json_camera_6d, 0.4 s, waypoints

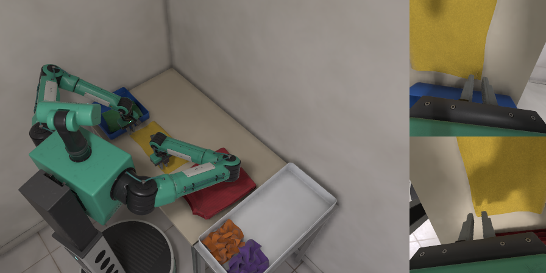R -216 153 1766, 0 61 79, 77 -51 39, 17. L -416 -30 1912, 1 62 79, -77 51 -39, 17. Base. Camera 1543, 0 -61 -79
{"right": {"position": [-0.216, 0.153, 1.766], "rotation": [-0.639, -0.605, 0.474, 0.769, -0.507, 0.389], "gripper": 0.017}, "left": {"position": [-0.416, -0.030, 1.912], "rotation": [0.641, 0.603, -0.475, -0.767, 0.508, -0.391], "gripper": 0.017}, "base": [0.000, 0.000, 0.000]}

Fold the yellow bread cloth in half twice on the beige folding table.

{"right": {"position": [-0.217, 0.133, 1.737], "rotation": [-0.639, -0.605, 0.475, 0.769, -0.506, 0.390], "gripper": 0.022}, "left": {"position": [-0.416, -0.052, 1.883], "rotation": [0.641, 0.603, -0.475, -0.767, 0.507, -0.392], "gripper": 0.022}, "base": [0.000, 0.000, 0.000]}
